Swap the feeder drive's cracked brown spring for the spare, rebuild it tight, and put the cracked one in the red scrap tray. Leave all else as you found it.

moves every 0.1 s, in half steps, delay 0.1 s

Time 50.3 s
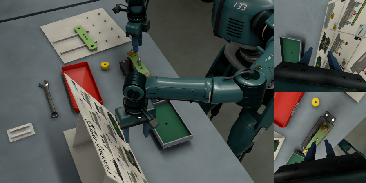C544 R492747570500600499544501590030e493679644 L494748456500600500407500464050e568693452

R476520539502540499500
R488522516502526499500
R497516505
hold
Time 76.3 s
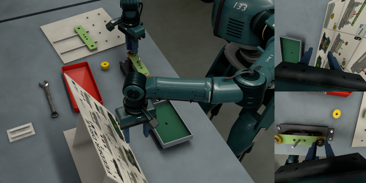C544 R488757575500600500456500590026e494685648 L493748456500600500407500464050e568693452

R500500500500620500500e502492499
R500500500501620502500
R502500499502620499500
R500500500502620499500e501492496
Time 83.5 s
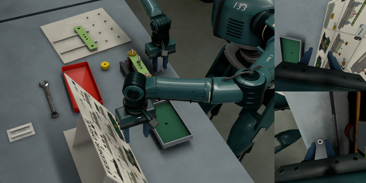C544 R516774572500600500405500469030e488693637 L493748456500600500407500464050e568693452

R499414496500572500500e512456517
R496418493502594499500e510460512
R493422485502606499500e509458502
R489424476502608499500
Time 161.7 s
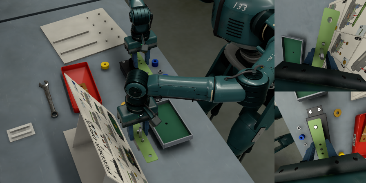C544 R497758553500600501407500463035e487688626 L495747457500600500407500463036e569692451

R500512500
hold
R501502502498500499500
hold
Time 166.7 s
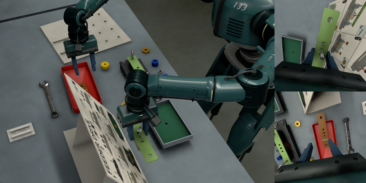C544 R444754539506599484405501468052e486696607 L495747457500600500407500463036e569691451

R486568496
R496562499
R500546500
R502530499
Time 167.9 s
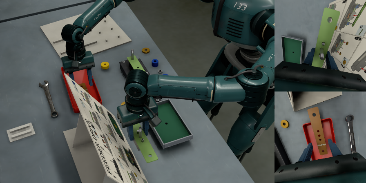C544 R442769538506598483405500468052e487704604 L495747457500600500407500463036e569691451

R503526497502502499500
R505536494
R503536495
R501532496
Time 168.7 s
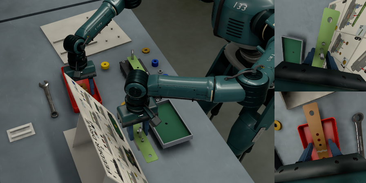C544 R442779537506599484405501469052e488709600 L495747457500600500407500463036e569691451

R501498502501500502460
R500500500501500502460
R500500500500500500460
R500500500500500500462
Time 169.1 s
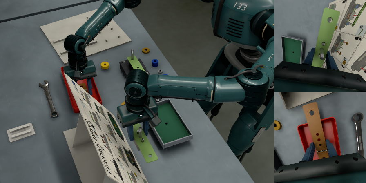C544 R442779537505599485405500469035e488709601 L495747457500600500407500463036e569691451

hold
hold
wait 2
R499494504
R498490509
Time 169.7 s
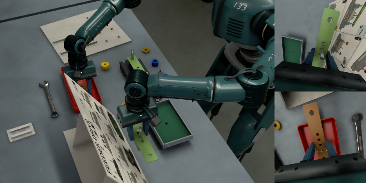C544 R442778537505599485405500469035e488709601 L495747457500600500407500463036e569691451

R492488523
R489492539
R486496550
R484500551502500501500
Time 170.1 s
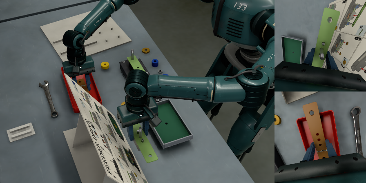C544 R440777544505599485405500469035e486707608 L495747457500600500407500463036e569691451

R485506546509500502500
R489512539514500504500
R494518527516500506500
R496518516516500506500
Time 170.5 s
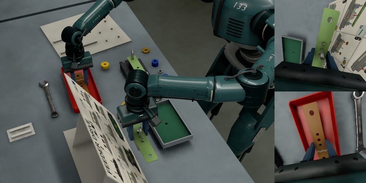C544 R437779552502600493405500469035e486707610 L495747457500600500407500463036e569691451

R498516507514500504500
R499512502509500503500
hold
hold
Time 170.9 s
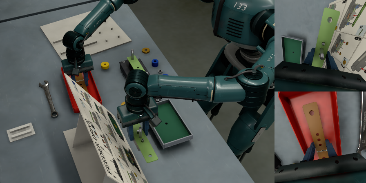C544 R437781553500600500405500469035e487708607 L495747457500600500407500463036e569691451

hold
R501502502499500498515
R501502502499500498511
hold
hold
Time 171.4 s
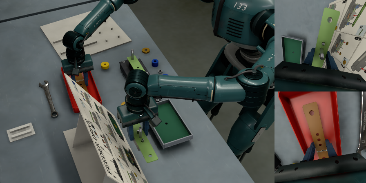C544 R437781553500600500405500469035e487708607 L495747457500600500407500463036e569691451

hold
hold
R502504499
hold
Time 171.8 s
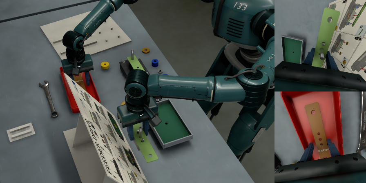C544 R437781553500600500405500469046e487708607 L495747457500600500407500463036e569691451

R502492499
R502470499
R502438499500500500496
R506410500500498500500
R523404501e496442528
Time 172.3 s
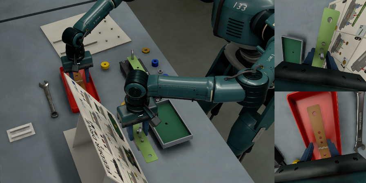C544 R437773553500600500405500469042e486702609 L495747457500600500407500463036e569691451

R547416504e499440544
R574442509500498500500
R597472510
R610490511
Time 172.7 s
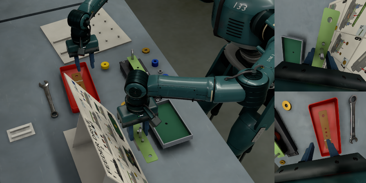C544 R449758554500600500406499467042e486692621 L495747457500600500407500463036e569692451

R614498511502498499500
R614500511
R614500509
R614502509499498498500
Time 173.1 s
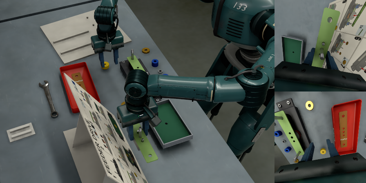C544 R473757556499600500406499466042e487689630 L495747457500600500407500463036e569692451

R614500509e505488515
R614500511e504486505
R614500511501498498500e501488498
R609500509
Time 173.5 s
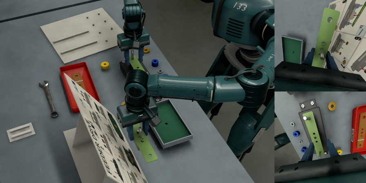C544 R497757559499600500406499465042e488686632 L495747457500600500407500463036e569691451

R603502509499498498500
R588504507
R569506506
R547518504500498500500
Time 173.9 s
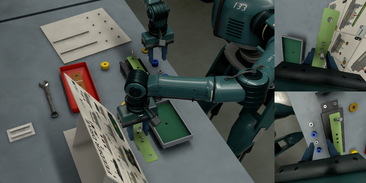C544 R516758561500600500407500464042e488686628 L495747457500600500407500463036e569692451

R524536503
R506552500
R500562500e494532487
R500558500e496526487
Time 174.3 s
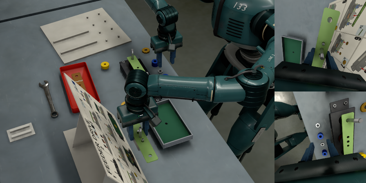C544 R521766561500600500407500463042e486691624 L495747457500600500407500463036e569691451

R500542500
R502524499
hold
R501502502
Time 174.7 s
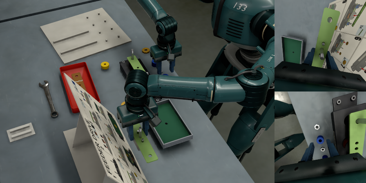C544 R521774561500600500407500463042e486694623 L495747457500600500407500463036e569692451

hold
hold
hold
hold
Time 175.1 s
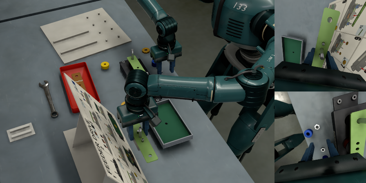C544 R521774561500600500407500463042e486694623 L495747457500600500407500463036e569692451

R504478499500516500500
R509458495500530500500
R528456487502540499500
R546472480502544499500
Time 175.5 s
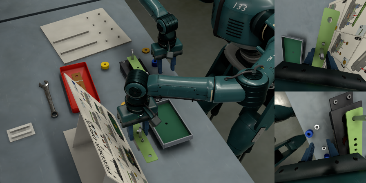C544 R522768560500600500403500477042e486691622 L495747457500600500407500463036e569692451

R546506480500546500500
R535534485500542500500
R521542494500532500500
R508530498500522500500
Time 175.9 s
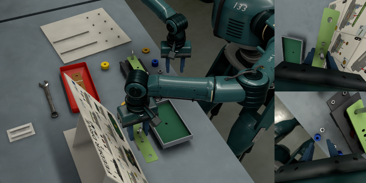C544 R531771557500600500400500508042e486695612 L495747457500600500407500463036e569692451

R502516499500512500500
R500506500
hold
hold
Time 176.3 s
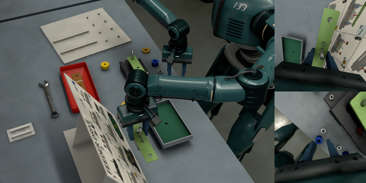C544 R531774556500600500401500515042e486697612 L495747457500600500407500463036e569692451

hold
R504518499e501504489
R507534496
R507538496
R504528499
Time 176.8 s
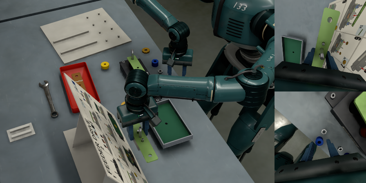C544 R532779556500600500401500515042e486699609 L495747457500600500407500463036e569691451

R501516502
hold
R500500500
R500498500500500500460
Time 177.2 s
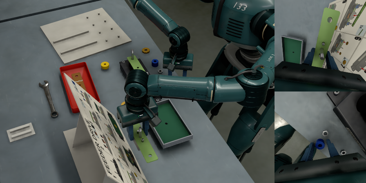C544 R532782556500600500401500515042e486701609 L495747457500600500407500463036e569692451

R500498500500500500460
R500500500500500500461
hold
hold
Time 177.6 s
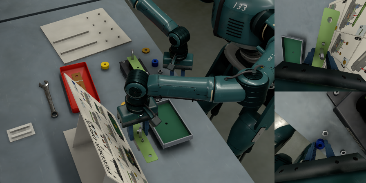C544 R532781556500600500401500515026e486701609 L495747457500600500407500463036e569692451

hold
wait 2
R500482500
R500458500
R500432500500494500500
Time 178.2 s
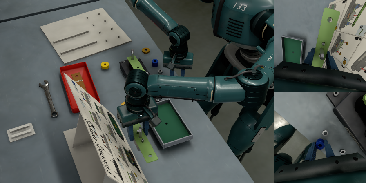C544 R532777556500600500401500515026e486698610 L495747457500600500407500463036e569692451

R498414501500488500500
R493402498500480500500
R485402492500474500500
R473414485500472500500e508450520
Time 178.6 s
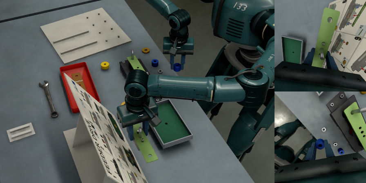C544 R531758555500600500400500502026e487687614 L495747457500600500407500463036e569692451

R458432477500474500500e507464517
R438460469500474500500e503486511
R424484462500474500500e499502504
R418498458500474500500
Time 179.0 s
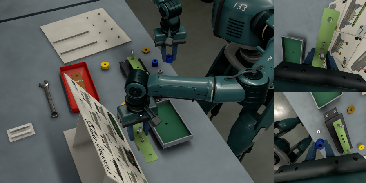C544 R519748549500600500402500483026e488683617 L495747457500600500407500463036e569692451

R421502459500474500500
R433508466500478500500
R446512473498482501500
R468516485499488502500
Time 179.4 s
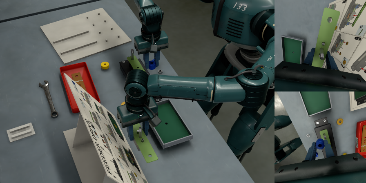C544 R504750541501600500406501467026e487686614 L495747457500600500407500463036e569692451

R485516492499492502500
R495510497
hold
hold
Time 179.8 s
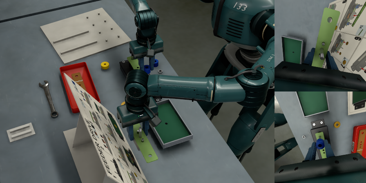C544 R502752540500600500407500464026e487688613 L495747457500600500407500463036e569692451

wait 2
R500502500
R501506502
R501520502
R500536500
R500550500
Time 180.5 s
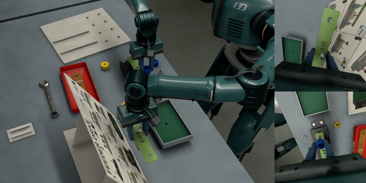C544 R502755540500600500407500464026e486690613 L495747457500600500407500463036e569692451

R500554500
R500544500
R500528500500500500500
R500512500
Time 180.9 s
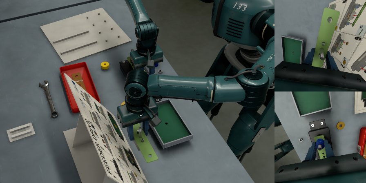C544 R502765540500600500407500464026e486694612 L495747457500600500407500463036e569692451

hold
hold
R500502500500500500516
hold
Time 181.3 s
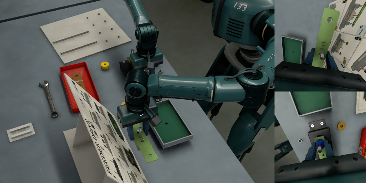C544 R502765540500600500407500464027e486695612 L495747457500600500407500463036e569692451

hold
hold
R501488502
R501468502
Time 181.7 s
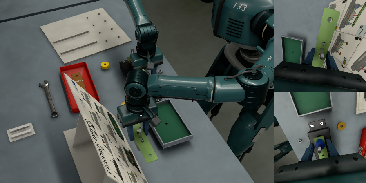C544 R502766540500600500407500464042e486694612 L495747457500600500407500463036e569692451

R500450500
R500440500e504466505
R502444514e505466515
R509456535e503474537
